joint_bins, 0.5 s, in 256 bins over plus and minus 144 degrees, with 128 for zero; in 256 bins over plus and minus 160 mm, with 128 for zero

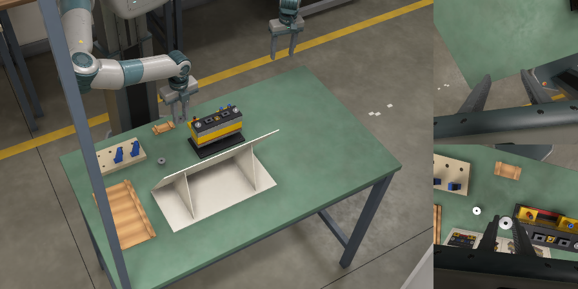R joints 88 35 -111 120 -103 72 -85, 487 -146 165, 0 0 -100, 13 99 0, 29. L joints 93 65 -113 119 81 -71 -149, 490 374 187, 0 0 -100, -41 -91 0, 68. Torso joints 896. Base. Camera 1497 -880 1506, -48 43 -77, 65 76 2

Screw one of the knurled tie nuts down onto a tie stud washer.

129 122 127 121 132 126 84 2 128 128 128 128 128 128 128 135 128 128 128 128
